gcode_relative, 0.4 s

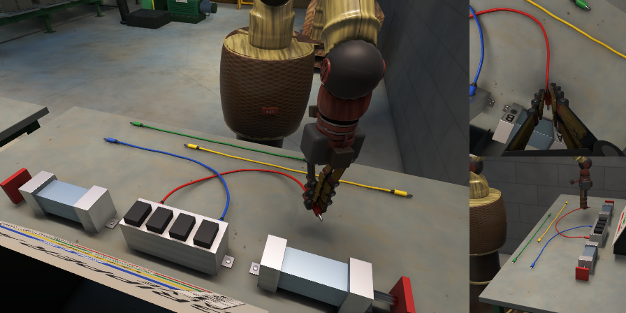R 706 24 89, -1 1 -100, -15 99 1, 12. Camera 1090 -160 518, -78 3 -63, 3 100 2

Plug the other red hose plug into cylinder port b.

G91 G1 X10.2 Y-54.7 Z-13.0 A-0.1 B0.2 C-22.8 S0.0
